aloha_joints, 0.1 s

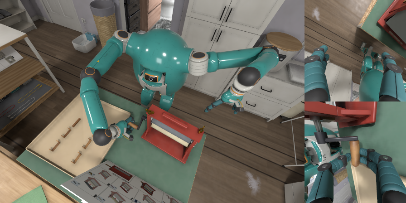R joints 109 26 -88 52 138 -103 58, 448 10 60, -69 14 -71, 70 -11 -71, 15, tips 0 -16 144, 12 16 146, -12 16 146. L joints 113 137 -74 136 -62 97 -38, 240 420 182, 0 0 -100, 42 -91 0, 126, tips 0 75 145, 12 -74 147, -12 -74 147. Torso joints 430. Base. Camera 749 222 782, -55 -19 -81, -39 92 5
[1.971, 2.384, -1.298, 2.377, -1.089, 1.696, -0.665, 1.00, 0.000, 0.075, 0.145, 0.012, -0.074, 0.147, -0.012, -0.074, 0.147, 1.904, 0.449, -1.528, 0.903, 2.403, -1.800, 1.021, 0.12, 0.000, -0.016, 0.144, 0.012, 0.016, 0.146, -0.012, 0.016, 0.146, 0.430, 0.000, 0.000, 0.000]

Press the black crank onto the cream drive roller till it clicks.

[1.971, 2.384, -1.298, 2.377, -1.090, 1.696, -0.666, 1.00, 0.000, 0.075, 0.145, 0.012, -0.074, 0.147, -0.012, -0.074, 0.147, 1.904, 0.444, -1.528, 0.895, 2.403, -1.802, 1.019, 0.01, 0.000, 0.011, 0.130, 0.012, -0.007, 0.136, -0.012, -0.007, 0.136, 0.430, 0.000, 0.000, 0.000]
